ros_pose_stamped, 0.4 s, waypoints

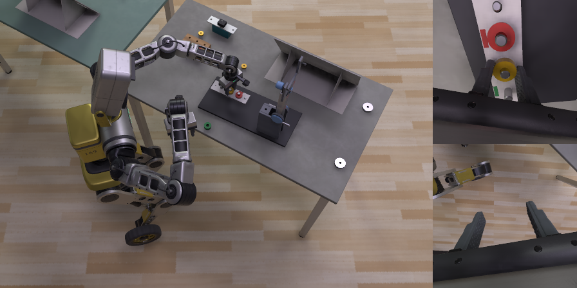R 289 -150 334, 0 0 -100, 100 0 0, 66. L 590 172 41, 0 0 -100, -91 -42 0, 34. Base. Camera 201 -931 1826, 12 43 -90, 96 -29 -1
right_pose: {position: {x: 0.2888, y: -0.1505, z: 0.3340}, orientation: {x: -0.708, y: -0.706, z: -0.001, w: 0.001}}
right_gripper: {position: 0.0658}
left_pose: {position: {x: 0.5905, y: 0.1724, z: 0.0407}, orientation: {x: -0.842, y: 0.540, z: 0.000, w: 0.001}}
left_gripper: {position: 0.0338}
base: {forward: 0.0000, left: 0.0000, turn_left: 0.000}

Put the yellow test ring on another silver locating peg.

right_pose: {position: {x: 0.2889, y: -0.1512, z: 0.3340}, orientation: {x: -0.708, y: -0.706, z: -0.001, w: 0.001}}
left_pose: {position: {x: 0.5905, y: 0.1722, z: 0.0404}, orientation: {x: -0.841, y: 0.541, z: 0.000, w: 0.001}}
left_gripper: {position: 0.0527}
base: {forward: 0.0000, left: 0.0001, turn_left: 0.000}
